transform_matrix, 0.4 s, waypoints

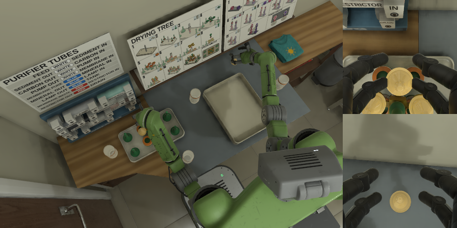R 713 -435 80, 70 9 -71, 13 -99 0, 52, tips 18 -34 146, 18 34 146, -18 34 146, -18 -34 146. L 586 234 199, 43 0 -91, 0 -100 0, 30, tips 18 23 147, 18 -23 146, -18 -23 146, -18 23 147. Base. Camera 159 299 1397, 29 -15 -95, -47 -88 -1
right matrix: 0.701 0.133 0.700 0.713 0.094 -0.991 0.094 -0.435 0.707 0.000 -0.708 0.080; gripper: 0.052; thumb: 0.018 -0.034 0.146; index: 0.018 0.034 0.146; middle: -0.018 0.034 0.146; ring: -0.018 -0.034 0.146
left matrix: 0.905 -0.001 0.425 0.586 -0.002 -1.000 0.003 0.234 0.425 -0.004 -0.905 0.199; gripper: 0.030; thumb: 0.018 0.023 0.147; index: 0.018 -0.023 0.146; middle: -0.018 -0.023 0.146; ring: -0.018 0.023 0.147
base: 0.000 0.000 0.000

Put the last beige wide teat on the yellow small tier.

right matrix: 0.701 0.133 0.700 0.714 0.093 -0.991 0.094 -0.437 0.707 -0.001 -0.708 0.062; middle: -0.018 0.033 0.146
left matrix: 0.905 -0.001 0.426 0.585 -0.002 -1.000 0.003 0.236 0.426 -0.003 -0.905 0.189; thumb: 0.018 0.022 0.146; middle: -0.018 -0.010 0.142; ring: -0.018 0.011 0.143
